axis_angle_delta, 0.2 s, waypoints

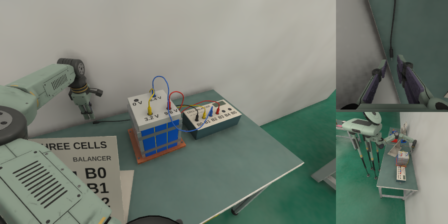R 851 214 78, 9 8 -99, -99 9 -8, 26. Base. Head -15 41. Camera 237 -22 554, 73 -19 -66, -26 -97 0

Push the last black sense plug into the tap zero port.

position: 0.2 0.2 -0.2; rotation: 0.78 -0.62 -0.04 0.6
base: 0.1 0.1 0.0
